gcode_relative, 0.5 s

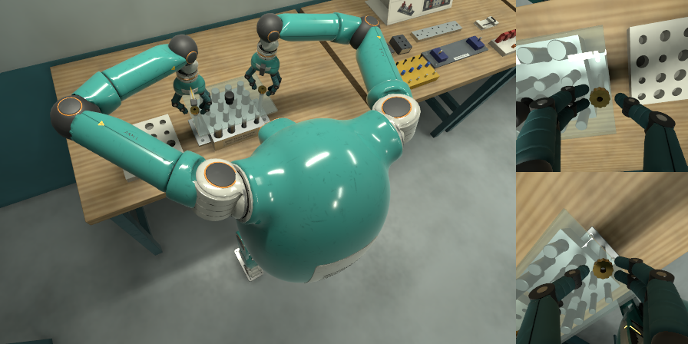R 395 -70 996, 0 0 -100, -65 -76 0, 36, tips 0 -27 145, 12 26 146, -12 26 147. L 396 175 996, 0 0 -100, 21 98 0, 36, tips 0 27 145, 12 -26 147, -12 -26 147. Base. Camera -211 302 1771, 37 -26 -89, -43 -90 8

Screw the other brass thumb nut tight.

T1 G91 G1 X-0.3 Y0.2 Z-0.3 A0.0 B0.1 C13.8 S35.9
T2 G91 G1 X0.2 Y0.1 Z0.7 A-0.2 B0.0 C13.8 S36.5
